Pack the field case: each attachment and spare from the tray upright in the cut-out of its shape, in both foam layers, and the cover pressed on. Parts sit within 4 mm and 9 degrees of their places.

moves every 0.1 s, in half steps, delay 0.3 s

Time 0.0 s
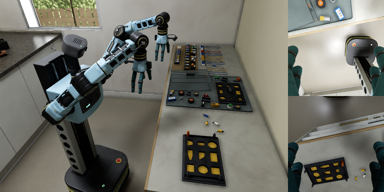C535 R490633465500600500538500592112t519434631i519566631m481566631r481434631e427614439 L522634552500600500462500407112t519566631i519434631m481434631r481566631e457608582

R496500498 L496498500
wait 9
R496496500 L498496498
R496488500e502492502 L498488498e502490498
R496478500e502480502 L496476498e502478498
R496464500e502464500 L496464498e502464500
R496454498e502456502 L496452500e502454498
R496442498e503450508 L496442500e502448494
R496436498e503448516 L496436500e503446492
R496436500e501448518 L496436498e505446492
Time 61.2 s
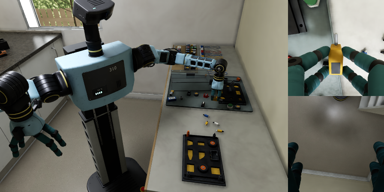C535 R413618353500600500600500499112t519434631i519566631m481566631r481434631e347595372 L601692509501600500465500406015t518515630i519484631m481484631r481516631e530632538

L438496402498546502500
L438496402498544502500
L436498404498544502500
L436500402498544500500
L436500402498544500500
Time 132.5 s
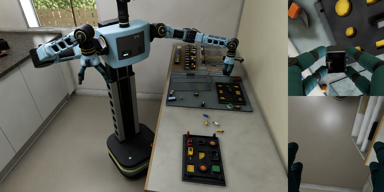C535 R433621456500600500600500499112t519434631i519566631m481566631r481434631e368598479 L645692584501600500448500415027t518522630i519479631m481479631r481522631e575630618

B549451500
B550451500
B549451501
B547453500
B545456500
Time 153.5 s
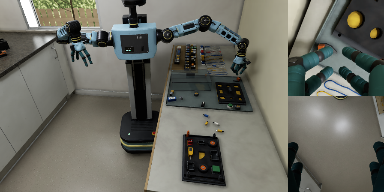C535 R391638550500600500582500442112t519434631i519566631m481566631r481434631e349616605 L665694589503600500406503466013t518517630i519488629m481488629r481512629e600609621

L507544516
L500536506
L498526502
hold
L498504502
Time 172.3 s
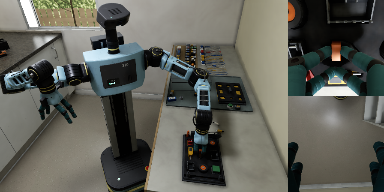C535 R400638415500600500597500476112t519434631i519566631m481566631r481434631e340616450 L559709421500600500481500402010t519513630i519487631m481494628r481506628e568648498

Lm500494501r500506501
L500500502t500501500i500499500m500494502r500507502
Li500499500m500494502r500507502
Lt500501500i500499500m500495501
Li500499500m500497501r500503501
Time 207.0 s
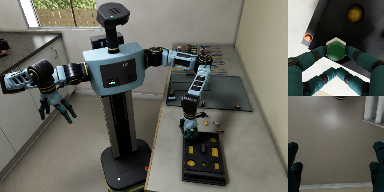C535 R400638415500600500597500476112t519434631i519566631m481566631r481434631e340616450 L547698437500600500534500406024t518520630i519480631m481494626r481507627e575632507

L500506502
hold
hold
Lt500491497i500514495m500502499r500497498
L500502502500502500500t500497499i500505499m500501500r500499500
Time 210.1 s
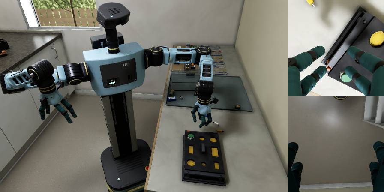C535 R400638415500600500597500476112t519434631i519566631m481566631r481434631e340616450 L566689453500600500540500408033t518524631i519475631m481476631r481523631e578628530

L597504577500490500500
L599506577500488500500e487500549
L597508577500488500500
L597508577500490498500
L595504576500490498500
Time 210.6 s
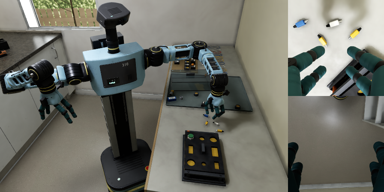C535 R400638415500600500597500476112t519434631i519566631m481566631r481434631e340616450 L587690470500600500547500412033t518524631i519475631m481476631r481525631e575626546

L595502576500490498500
L595502576500490498500
L590504570500490498500
L561504550
hold
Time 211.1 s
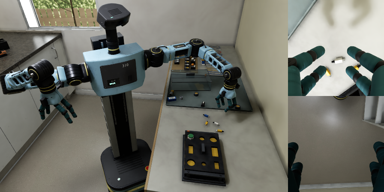C535 R400638415500600500597500476112t519434631i519566631m481566631r481434631e341616450 L611692488499600500555500416033t518524631i519475631m481476631r481525631e573626553

hold
hold
L498498500
L506498504m500501500
L534500526500496500500t500496499i500506499m500506498r500494499
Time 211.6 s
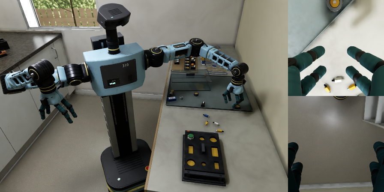C535 R400638415500600500597500476112t519434631i519566631m481566631r481434631e341616450 L623693498500600500558500419033t518524631i519475631m481476631r481525631e573625554

L567504550500492500500t500497500i500503500m500503500r500497500
L584508566500490500500t500495499i500507498m500507498r500493498
L584514566500492498500t500501500i500499500m500499500r500501500
L565528554502494498500t500500501i500499501m500499501r500501501
L546542539502496498500t500501501i500498501r500502501
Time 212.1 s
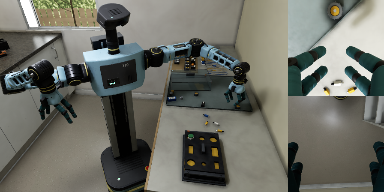C535 R400638415500600500597500476112t519434631i519566631m481566631r481434631e341616450 L627693500500600500559500419030t518523631i519477631m481478631r481523631e573626553

L524548524
L511546513500498498500
L502536504
L500524504
L498514502
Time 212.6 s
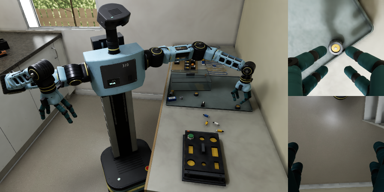C535 R400638415500600500597500476112t519434631i519566631m481566631r481434631e341616450 L642700512499600500563501423027t518522631i519478631m481479631r481522631e576629545

hold
hold
hold
hold
hold
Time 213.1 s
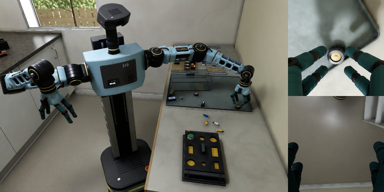C535 R400638415500600500597500476112t519434631i519566631m481566631r481434631e341616450 L643706512500600500564500423027t518522631i519478631m481479631r481522631e576630544

L496496500
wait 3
L496504500
L496512500
L494518500
L496520498
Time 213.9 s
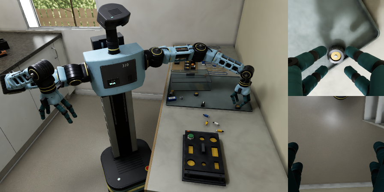C535 R400638415500600500597500476112t519434631i519566631m481566631r481434631e341616450 L642705512500600500564500423027t518522631i519478631m481479631r481522631e576630544

L496520498
L498518500
L498514502500500498500
L498510502
hold
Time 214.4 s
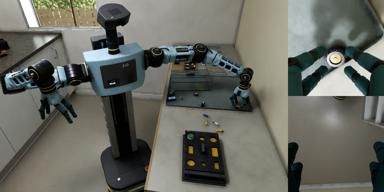C535 R400638415500600500597500476112t519434631i519566631m481566631r481434631e341616450 L642710512500600500564500423027t518522631i519478631m481479631r481522631e576631543

hold
hold
Lt500495500i500505500m500506500r500496500
hold
L498498502t500495500m500506500r500499500
Lt500495500i500505500m500506500r500501500
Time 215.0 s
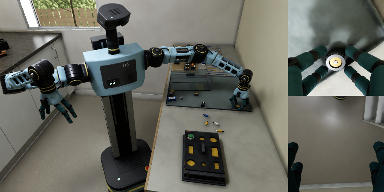C535 R400638415500600500597500476112t519434631i519566631m481566631r481434631e341616450 L642712512500600500564500423027t518521631i519478631m481479631r481522631e576631542

Lt500495500i500505500m500506500
Lt500494500m500506500
Lt500499500i500501500m500502500r500499500
Lt500494497i500507497m500508496r500491497
Lt500490495i500514494m500516493r500484495
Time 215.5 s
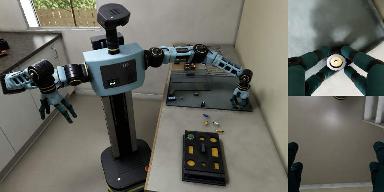C535 R400638415500600500597500476112t519434631i519566631m481566631r481434631e341616450 L642712512501600500564500423014t519515632i519485631m481486632r481522631e576631543

Lt500486493i500519491m500520490r500479492
Li500516493
Lt499488495i500513494m500514493r500485494
L496496506
L496486506i500514493m500514492r500484493
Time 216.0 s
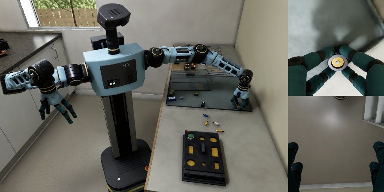C535 R400638415500600500597500476112t519434631i519566631m481566631r481434631e341616450 L642712511500600500564500423006t520512630i519490629m481492630r481517630e576631542

L498470504
L498450502
L498434502
L496418496
L491408491
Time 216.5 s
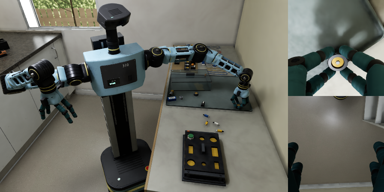C535 R400638415500600500597500476112t519434631i519566631m481566631r481434631e341616450 L642709512501600500564500423006t520512630i519490629m481492629r481514629e576631544

L470418466
L450436441
L433460417
L424478407
L420490403
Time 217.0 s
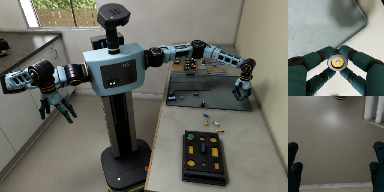C535 R400638415500600500597500476112t519434631i519566631m481566631r481434631e341616450 L640693510501600500564500423006t520512630i519490629m481492629r481514629e575627549

L420496405
L420496407m500514493r500488495
L420496407
L422494405
L424494405
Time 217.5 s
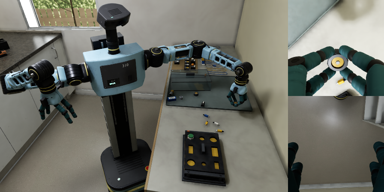C535 R400638415500600500597500476112t519434631i519566631m481566631r481434631e341616450 L624688488501600501564500423006t520512630i519490629m481492629r481514629e575626548

L424494407498498502500
L422492405e508506440
L422492405
L422494405
L424496407e501508424
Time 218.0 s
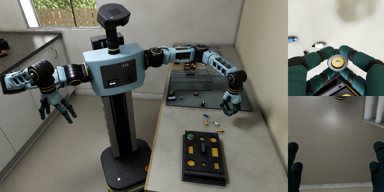C535 R400638415500600500597500476112t519434631i519566631m481566631r481434631e341616450 L607687467501600500564500423006t520512630i519490629m481492629r481514629e577629539

L424494409
L427494415
L431498421
L440508432
L454520445e490506443
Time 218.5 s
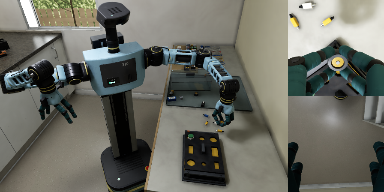C535 R400638415500600500597500476112t519434631i519566631m481566631r481434631e340615450 L590686446500600500565500424006t520512630i519490629m481492629r481514629e578630523

L472532466
L487536485
L496532500
L500526504
L500514504
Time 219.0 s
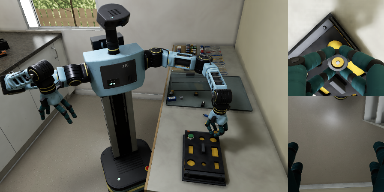C535 R400639415500600500597500477112t519434631i519566631m481566631r481434631e341616450 L580690433500600500565500424006t520512630i519490629m481492629r481514629e576632510

hold
hold
hold
hold
hold
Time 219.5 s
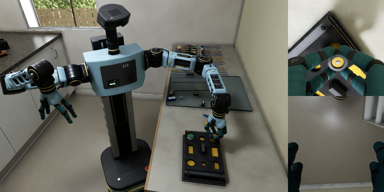C535 R400638415500600500597500476112t519434631i519566631m481566631r481434631e341616450 L580694433500600500565500424005t520512630i519490629m481492629r481514629e575634509

hold
L500500504
hold
hold
L500498502
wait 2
L498502504
L498506506
L497512510
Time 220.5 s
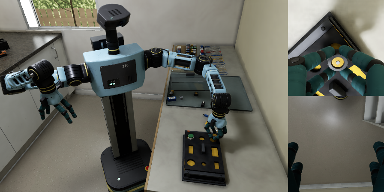C535 R400638415500600500597500476112t519434631i519566631m481566631r481434631e341616450 L580694433500600500565500424005t520512630i519490629m481492629r481514629e576634510

L497514510
L497514508
L498514506
L498512504502500500500
L500510502
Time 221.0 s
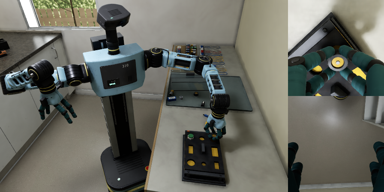C535 R400638415500600500597500476112t519434631i519566631m481566631r481434631e341616450 L579697434500600500565500424005t520512630i519490629m481492629r481514629e576634511

L500508502
L500506502
L498504502
hold
hold
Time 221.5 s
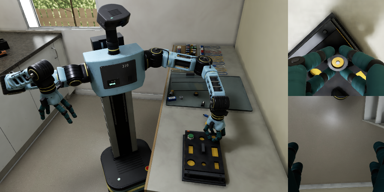C535 R400638415500600500597500476112t519434631i519566631m481566631r481434631e341616450 L579699435500600501565501424005t520512630i519490629m481492629r481514629e576635510

hold
Li500513494r500487495
Lt499494497i500508497m500508496r500492497
L500500502t499502499i500497500m500496500r500500501
Lt499508501i500490502m500488502r500506502
Lt499509501i500488502m500486502r500507502
Lt499509502i500488502m500487502r500508502
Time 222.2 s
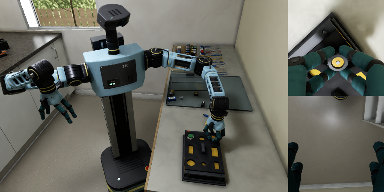C535 R400638415500600500597500476112t519434631i519566631m481566631r481434631e341616450 L579700435500600501565500424006t520512630i519490629m481492629r481514629e576635510

Lt498507501i500494501m500490501r500507501
Li500498500
Lt499504500i500501500r500504501
Lt500501500m500499500r500501500
Lt501495499i500507498m500508498r500493498
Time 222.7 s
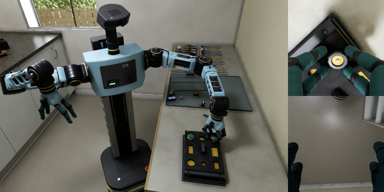C535 R400638415500600500597500476112t519434631i519566631m481566631r481434631e341616450 L579700435500600501565500424026t519521631i519479631m481480631r481520631e576635510

Lt501489497i500514496m500515496r500486496
Lt500485496i500519493m500521493r500480493
Lt500502501i500496501m500498501r500504501
Li500490503r500508503
Lt500509503i500487504m500487504r500510503
L500498502t500506502m500493502r500508502
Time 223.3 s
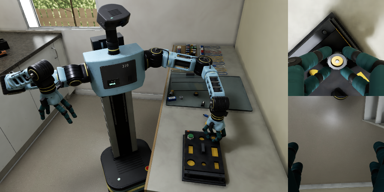C535 R400638415500600500597500476112t519434631i519566631m481566631r481434631e341616450 L579700435500600501565500424011t519515629i519488628m481487628r481514629e575636510

L500490500500496500500t500505501i500497500m500497500
L502478500500490500500i500501500m500501500r500505501
L502460504500484500500t500501500m500501500r500499500
L505446514498478500500t500497499
L514446535498470500500r500496499
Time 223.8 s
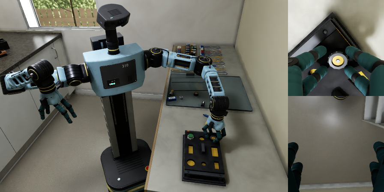C535 R400638415500600500597500476112t519434631i519566631m481566631r481434631e341616450 L579699435500600501565500424030t519523632i519477632m481478631r481523632e576635510

L528458560500464500500
L542474587502458500500
L553488606502456500500
L559494616500454500500
L560494618500454502500
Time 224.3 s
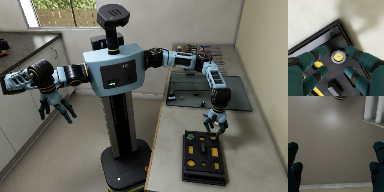C535 R400638415500600500597500476112t519434631i519566631m481566631r481434631e341616450 L582690439501600500578499437027t519522631i519479631m481479631r481522631e577632516

L560494618500454502500
L560496618502454500500
L560498618502454500500
L560498620502454500500
L558498620500454500500
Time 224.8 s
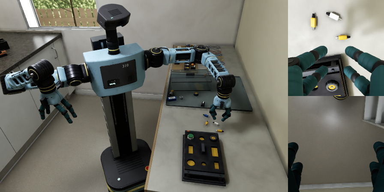C535 R400638415500600500597500476112t519434631i519566631m481566631r481434631e341616450 L594688463500600499594500467026t519521631i519479631m481479631r481521631e577629538

L558498620500454500500
L558498618500454500500
L559496616502454500500
L557496616502454500500e473492546
L555498616502454498500
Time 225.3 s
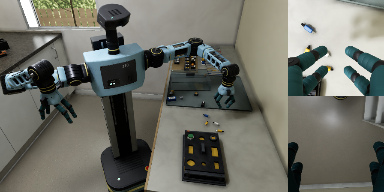C535 R400638415500600500597500476112t519434631i519566631m481566631r481434631e341616450 L606688487500600500600500498026t519521631i519479631m481479631r481521631e571624557

L548498617502454498500
L544498619502454498500
L536498617502454498500
L531500614502456498500
L523500612502456498500
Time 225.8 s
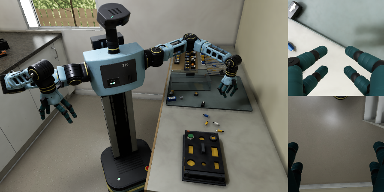C535 R400638415500600500597500476112t519434631i519566631m481566631r481434631e341616450 L620687515500600500593500537026t519521631i519479631m481479631r481521631e565622567

L519498611502454498500e474498526
L513496611502454498500
L509498611502454498500
L503498608502454498500
L499502606502454498500e476498523
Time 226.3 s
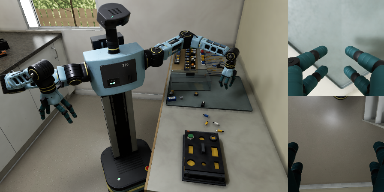C535 R400638415500600500597500476112t519434631i519566631m481566631r481434631e341616450 L627687540501600501575499566026t519521631i519479631m481479631r481521631e559620574

L493500606502454498500
L489498608504454498500
L483498607504454498500
L481498607504454498500e473500520
L481500607502454498500
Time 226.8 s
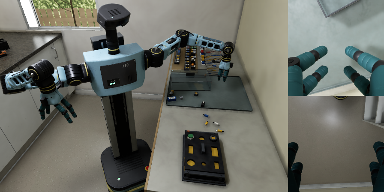C535 R400638415500600500597500476112t519434631i519566631m481566631r481434631e341616450 L628687564501600502547498588026t519521631i519479631m481479631r481521631e553619579

L483502603502456496500
L483502603504456496500
L485502605504454496500
L483502605504454496500
L483502603502456496500e502518500
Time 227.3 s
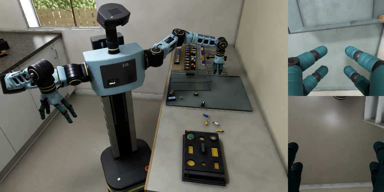C535 R400638415500600500597500476112t519434631i519566631m481566631r481434631e341616450 L624688587501600504514496599026t519521631i519479631m481479631r481521631e548619583

L486502595502460496500
L488500587502462496500
L489498573504468498500
L492500560504474498500
L493500546502480498500
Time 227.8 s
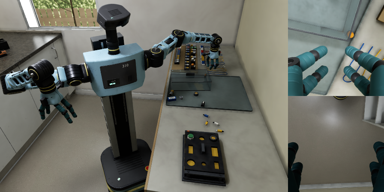C535 R400638415500600500597500476112t519434631i519566631m481566631r481434631e341617449 L621688610502600506480494598026t519521631i519479631m481479631r481521631e548622584

L494500534502484498500
L495500522
hold
L498498502
hold
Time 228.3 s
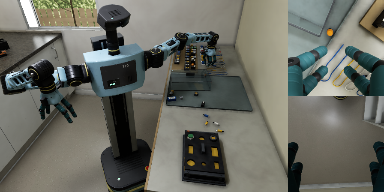C535 R400638415500600500597500476112t519434631i519566631m481566631r481434631e341617449 L619689623502600507461494592026t519521631i519479631m481479631r481521631e552625581

hold
L498500500500494498500
L498502500500486498500
L496504500500476498500
L494504498500470498500
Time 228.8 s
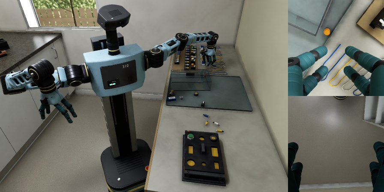C535 R400638415500600500597500476112t519434631i519566631m481566631r481434631e341617449 L619689624502600508460493591026t519521631i519479631m481479631r481521631e552626581

L494506498500464496500
L494508496500458496500
L494508498500454496500
L494508498500454496500
L494508498498454494500
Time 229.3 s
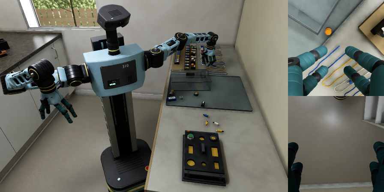C535 R400638415500600500597500476112t519434631i519566631m481566631r481434631e341617449 L618690624502600509447494584026t519521631i519479631m481479631r481521631e551625582

L494508498498456494500
L492508497498454494500
L492506497500454496500
L494508498500454496500
L494512496500458496500
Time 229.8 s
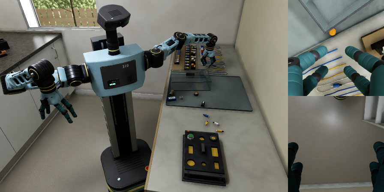C535 R400638415500600500597500476112t519434631i519566631m481566631r481434631e341617449 L617692623503600509419497559026t519521631i519479631m481479631r481521631e549625583

L496530496500470496500
L496548494500482498500
L496554496
L498548496500496500500
L498534498
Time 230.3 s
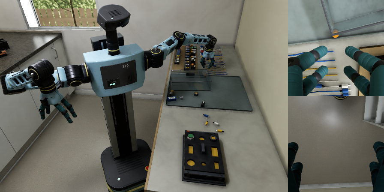C535 R400638415500600500597500476112t519434631i519566631m481566631r481434631e341617449 L616695623503599511405499530026t519521631i519479631m481479631r481521631e548624584

L498522498
L498510500
hold
hold
hold
